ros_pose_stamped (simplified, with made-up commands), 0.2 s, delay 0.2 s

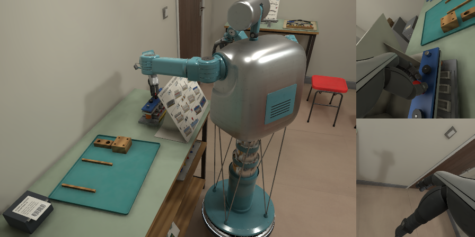R 515 -180 242, 0 0 -100, 100 0 0, 96, tips 15 -12 123, 21 106 124, 4 106 125. L 467 320 133, -1 0 -100, 99 -16 -1, 14, tips 26 -36 123, 23 -63 124, 7 -66 125. Base. Camera -796 865 898, 72 -40 -57, -50 -86 -3
right_pose: {position: {x: 0.5152, y: -0.1800, z: 0.2422}, orientation: {x: 0.707, y: 0.707, z: 0.002, w: 0.001}}
right_gripper: {position: 0.0960}
right_thumb: {thumb_x: 0.0151, thumb_y: -0.0119, thumb_z: 0.1231}
right_index: {index_x: 0.0212, index_y: 0.1056, index_z: 0.1243}
right_middle: {middle_x: 0.0041, middle_y: 0.1062, middle_z: 0.1253}
left_pose: {position: {x: 0.4669, y: 0.3200, z: 0.1331}, orientation: {x: -0.762, y: -0.647, z: 0.000, w: 0.004}}
left_gripper: {position: 0.0135}
left_thumb: {thumb_x: 0.0255, thumb_y: -0.0357, thumb_z: 0.1225}
left_index: {index_x: 0.0235, index_y: -0.0627, index_z: 0.1243}
left_middle: {middle_x: 0.0066, middle_y: -0.0657, middle_z: 0.1249}
base: {forward: 0.0000, left: 0.0000, turn_left: 0.000}

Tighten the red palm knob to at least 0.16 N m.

right_pose: {position: {x: 0.5153, y: -0.1808, z: 0.2420}, orientation: {x: 0.707, y: 0.707, z: 0.002, w: 0.000}}
left_pose: {position: {x: 0.4679, y: 0.3148, z: 0.1330}, orientation: {x: -0.761, y: -0.649, z: -0.002, w: 0.001}}
left_gripper: {position: 0.0269}
left_thumb: {thumb_x: 0.0167, thumb_y: -0.0247, thumb_z: 0.1247}
left_index: {index_x: 0.0235, index_y: -0.0690, index_z: 0.1252}
left_middle: {middle_x: 0.0066, middle_y: -0.0697, middle_z: 0.1250}
